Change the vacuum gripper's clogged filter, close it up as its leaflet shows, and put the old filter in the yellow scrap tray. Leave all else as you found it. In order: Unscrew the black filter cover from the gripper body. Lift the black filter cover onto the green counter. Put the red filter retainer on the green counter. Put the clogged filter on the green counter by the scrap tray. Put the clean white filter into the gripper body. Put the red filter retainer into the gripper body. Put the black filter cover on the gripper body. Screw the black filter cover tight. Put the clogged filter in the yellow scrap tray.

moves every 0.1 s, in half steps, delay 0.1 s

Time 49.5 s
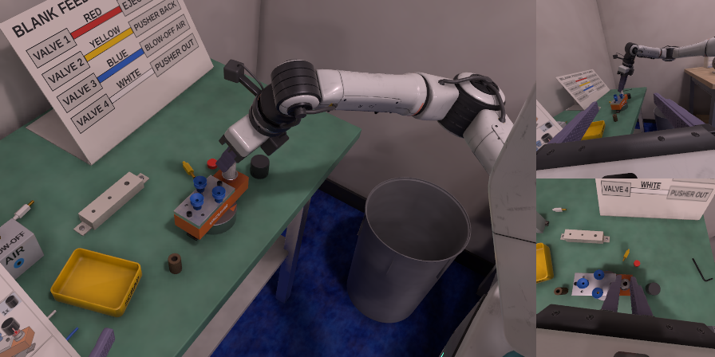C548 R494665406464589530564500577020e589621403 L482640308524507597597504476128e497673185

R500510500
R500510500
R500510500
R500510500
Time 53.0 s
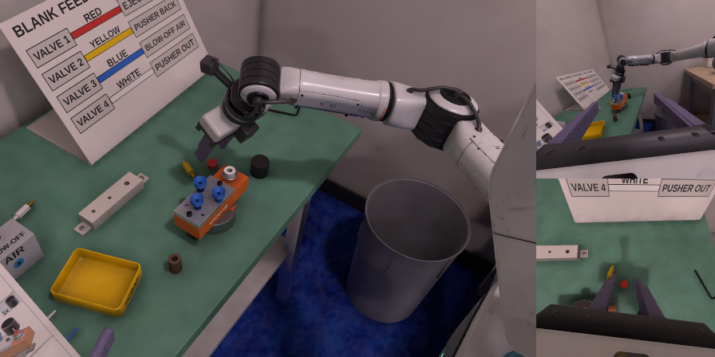C548 R484678426468589531569500572044e580626400 L482640308524507597597504476128e497673185

R498528498
R500522498
R500514500
R500508502
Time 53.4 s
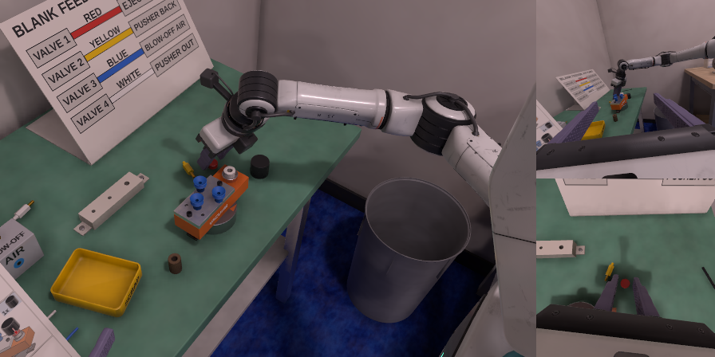C548 R484685426468590531570500571034e581629400 L482640308524507597597504476128e497673185

R500506500
hold
R500502500
R500502500500500500484
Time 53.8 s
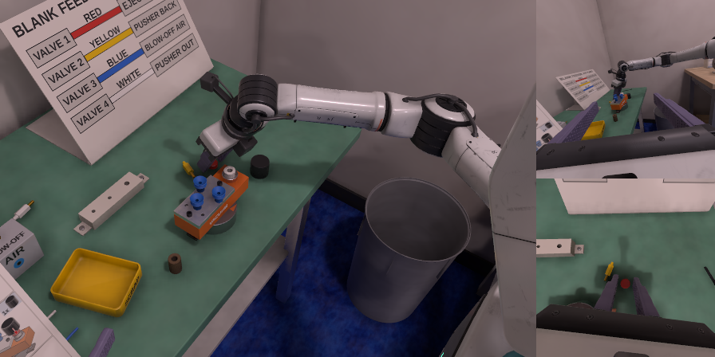C548 R484686426468589531570500571034e581630400 L482640308524507597597504476128e497673185

hold
hold
hold
hold
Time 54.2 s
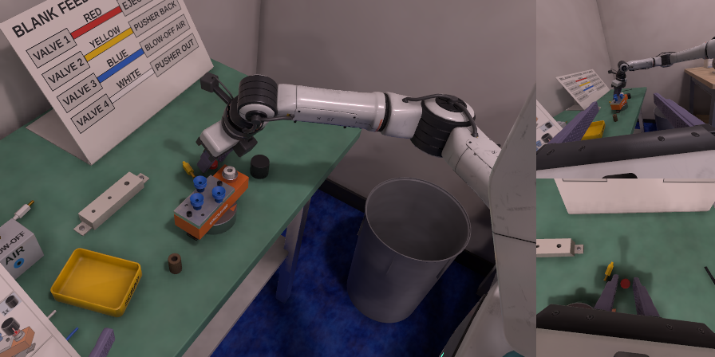C548 R484686426468589531570500571032e581630400 L482640308524507597597504476128e497673185

hold
hold
R500498500500500500496
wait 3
R500494500
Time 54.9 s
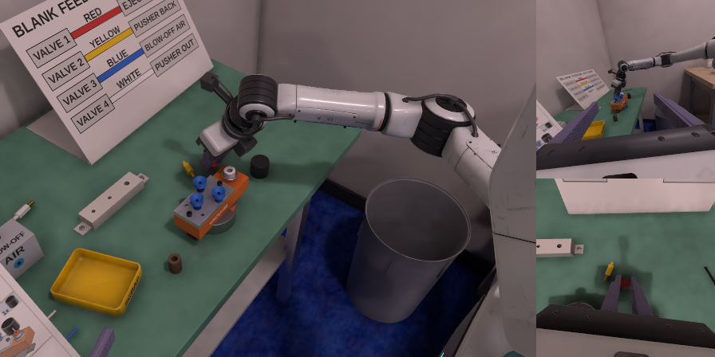C548 R484686426468589531570500571021e581630400 L482640308524507597597504476128e497673185

R500488500
R500476500
R500466500
R502452492500498500500
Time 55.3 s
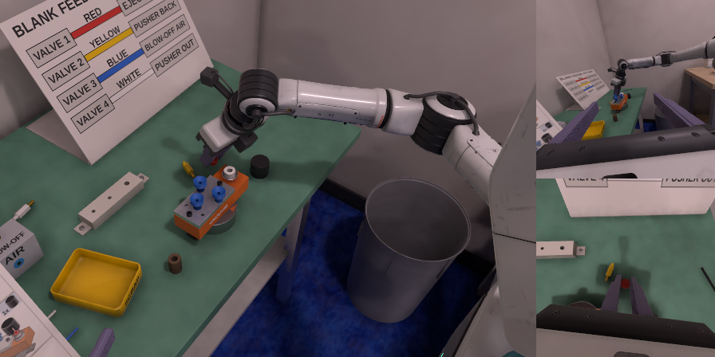C548 R484681426468589531570500571021e580628400 L482640308524507597597504476128e497673185

R509444479498498500500
R516434463498498500500
R523430448e519464508
R530434437
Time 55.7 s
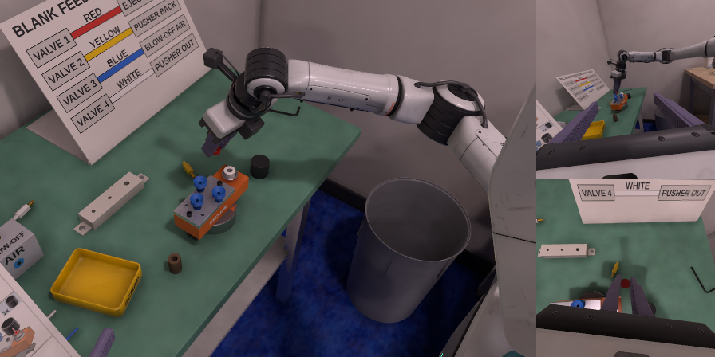C548 R487669420467589530569500572021e582624401 L482640308524507597597504476128e497673185

R534450436
R529480449
R522506466
R512518484
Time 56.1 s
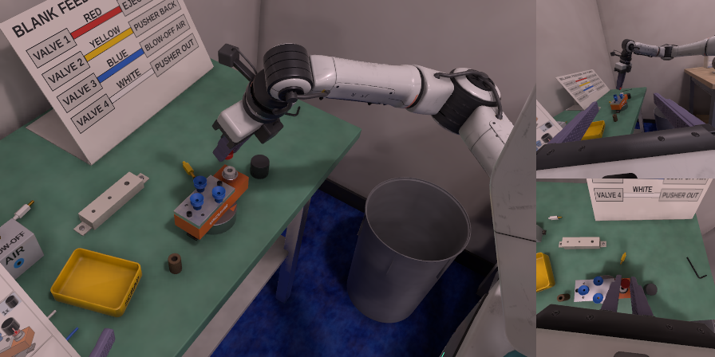C548 R494661407467590530569500572021e587619402 L482640308524507597597504476128e497672185

R503520495
R500516500
R500508500
R500502500
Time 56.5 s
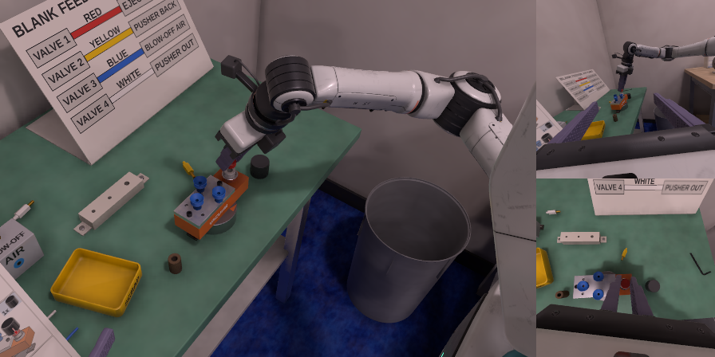C548 R494664407468590530569500572021e587620402 L482640308524507597597504476128e497672185

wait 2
R500502500
R500504500
R500506500
R500506500
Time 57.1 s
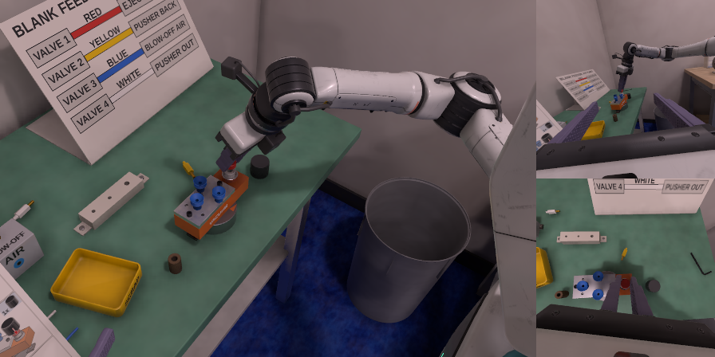C548 R494665407468590530569500572021e587621402 L482640308524507597597504476128e497672185

R500508500
R500508500
R500508500
R500508500
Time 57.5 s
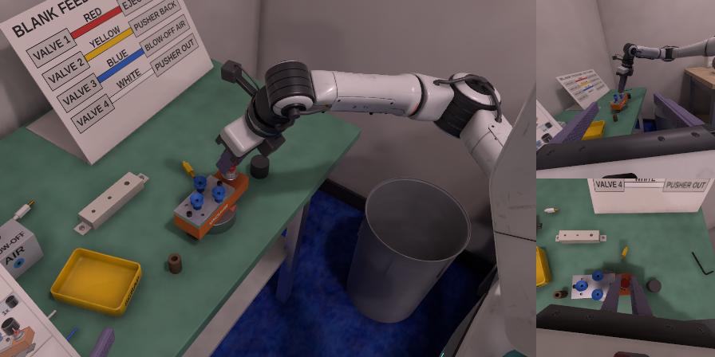C548 R494666407468590530569500572021e588621402 L482640308524507597597504476128e497672185

R500508500502500500500
hold
hold
hold
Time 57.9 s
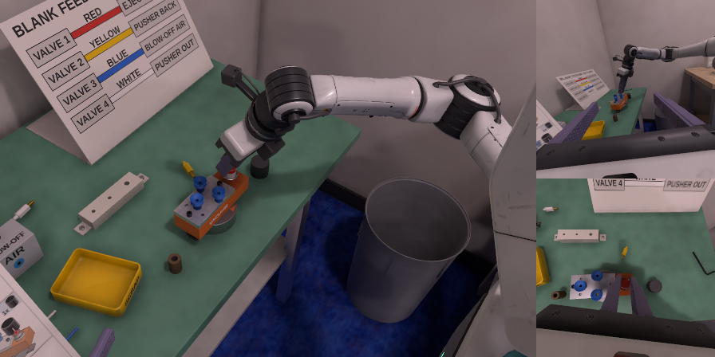C548 R494667407468589531569500573021e588622402 L482640308524507597597504476128e497672185

R500500500498500500510
hold
R500500500500500500500
hold
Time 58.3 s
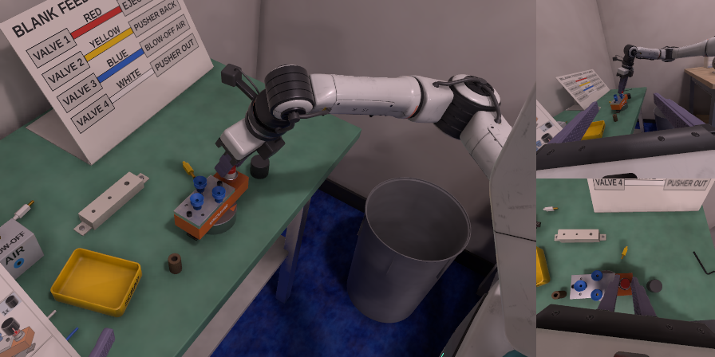C548 R494667407468590530569500573031e588622402 L482640308524507597597504476128e497672185

R500498500
R500492500
R500484500
R500478500
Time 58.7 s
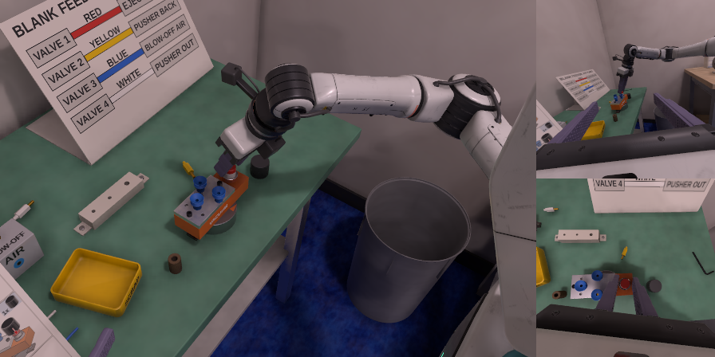C548 R494666407468590530569500572031e588621402 L482640308524507597597504476128e497672185

R505474505501492496529
R514472511501476488500
R526480522498460479500
R535494530498448473500
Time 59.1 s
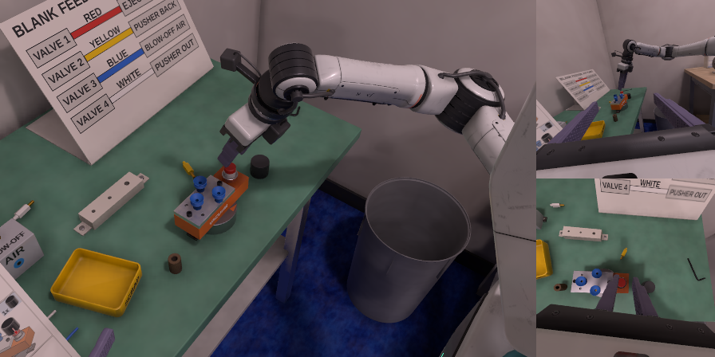C548 R497660409471592525555495583044e589618403 L482640308524507597597504476128e497672185

R536504534498442473500
R534512534498438473500
R530520531498436473500
R526526530497436475500
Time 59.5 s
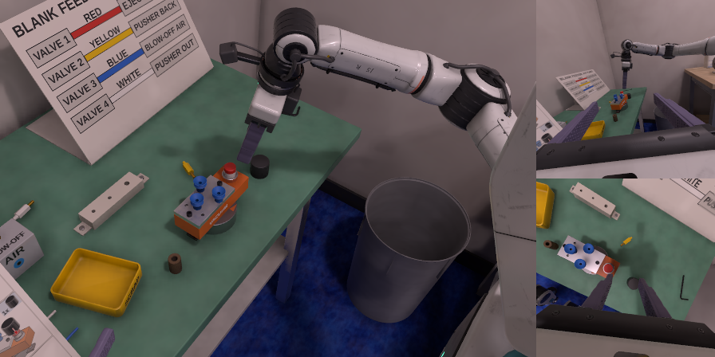C548 R505663416482598512510490599060e589617403 L482640308524507597597504476128e497672185

R524534532495436476500
R522542533493436476500
R515548526494444480500
R507548516497458487500
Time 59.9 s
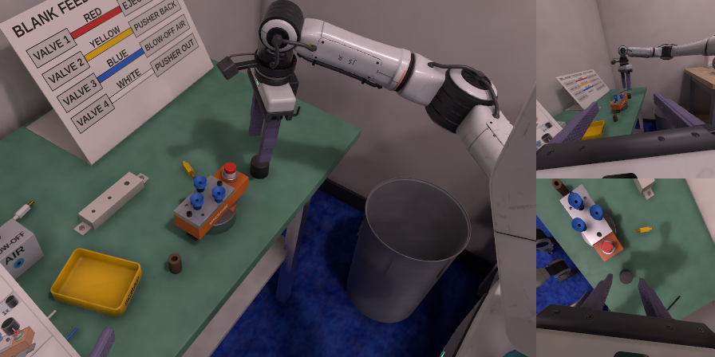C548 R509672423496600501464497593060e583618401 L482640308524507597597504476128e497672185

R505534507498474491500
R502514502499488496500
hold
R500500500
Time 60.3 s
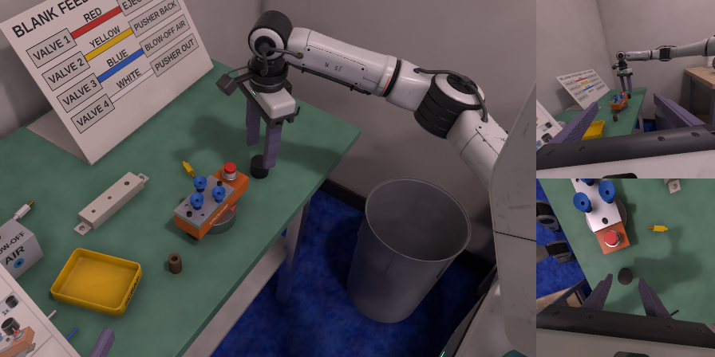C548 R510676424500600500452500588060e580620400 L482640308524507597597504476128e497672185

hold
R500508500
R500520500
R502528500500500500490
R502530500
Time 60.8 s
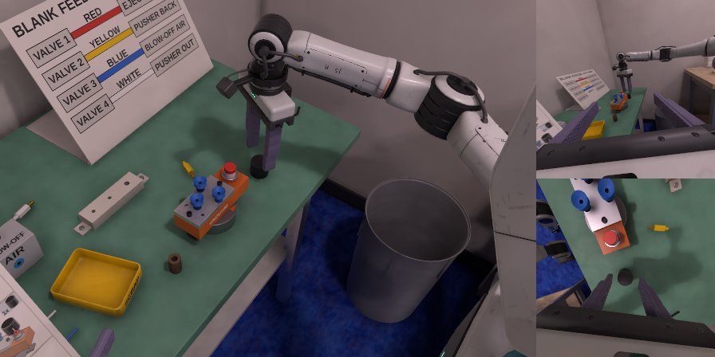C548 R510678424500600500452500588060e580621400 L482640308524507597597504476128e497672185

R500526500
R500518500
R500512500
R500508500
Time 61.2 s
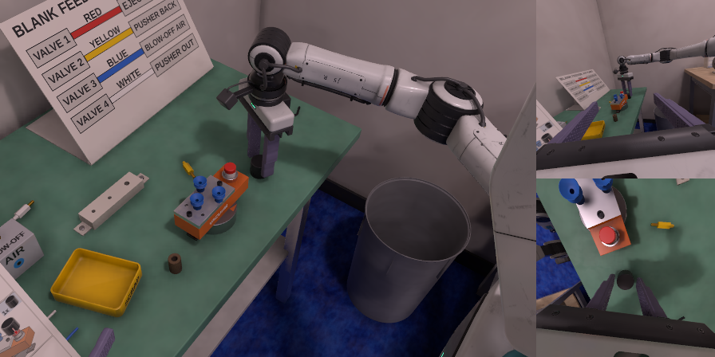C548 R510684424500600500452500588050e581623401 L482640308524507597597504476128e497672185

R500504502
R500502500
hold
R500500500
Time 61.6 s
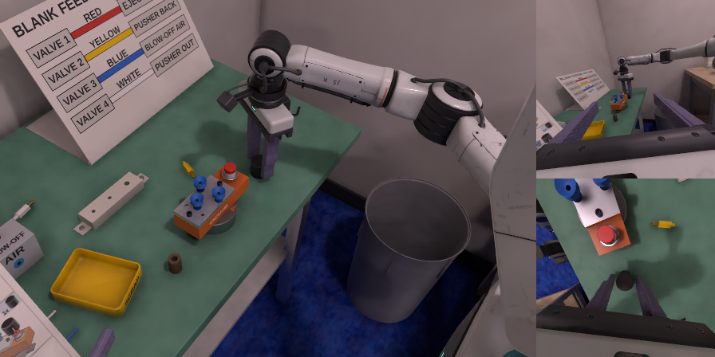C548 R510685424500600500452500588050e581624401 L482640308524507597597504476128e497672185

R500500500502500500483
hold
R500500500500500500500
hold
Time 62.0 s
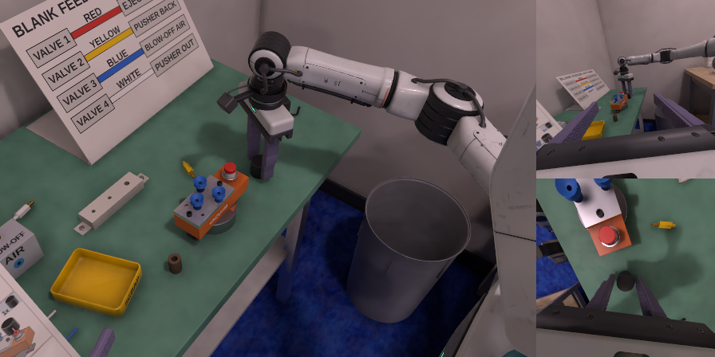C548 R510685424500600501452499588037e581624401 L482640308524507597597504476128e497672185

hold
hold
R500500500500500500493
R500500500500500500504
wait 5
R500494500
R500486500
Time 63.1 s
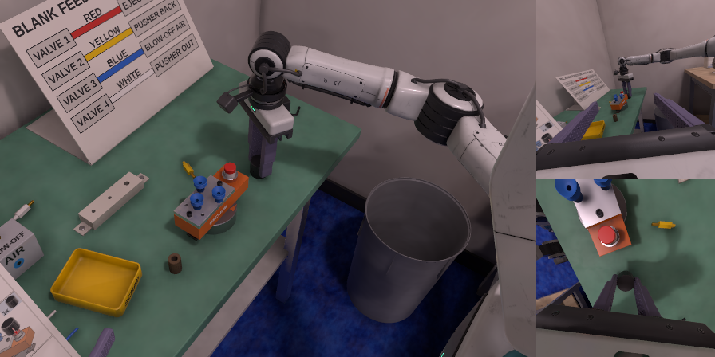C548 R510684424500600500452499588037e581623401 L482640308524507597597504476128e497672185

R500476500
R500468500500496500500
R497462497500480500500
R495458495500458500500
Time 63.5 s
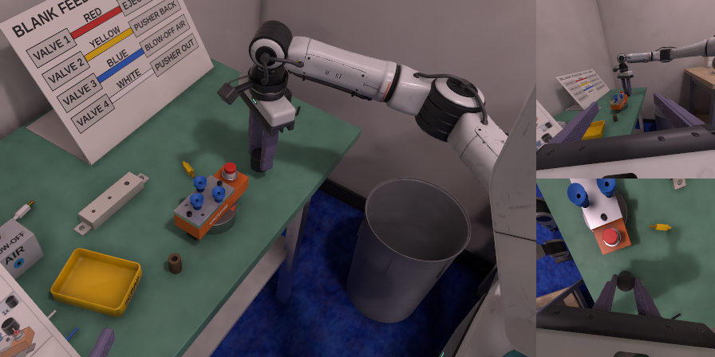C548 R510678424500600500447499585037e581621401 L482640308524507597597504476128e497672185

R492458490500440500500
R489460483500428498500
R488464481502424498500
R485466483500422500500
